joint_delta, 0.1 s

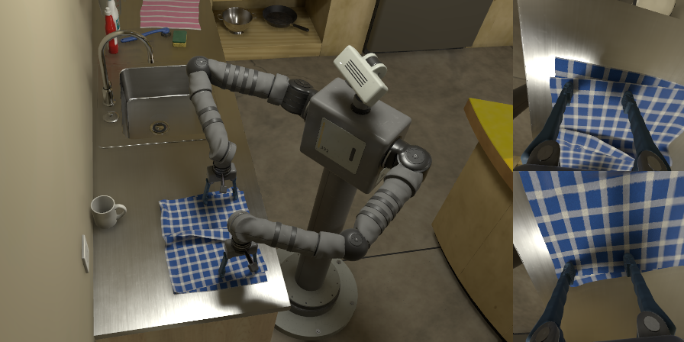R joints 111 60 -122 127 -115 87 -17, 407 -273 17, 0 0 -100, 83 -56 0, 100. L joints 80 7 -79 69 -142 117 77, 590 -20 17, 0 0 -100, 82 -57 0, 100. Camera 1343 523 1567, -55 -38 -75, -64 76 8

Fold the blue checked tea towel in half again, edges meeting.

R505522491511492504490499 L500508500492503495488500
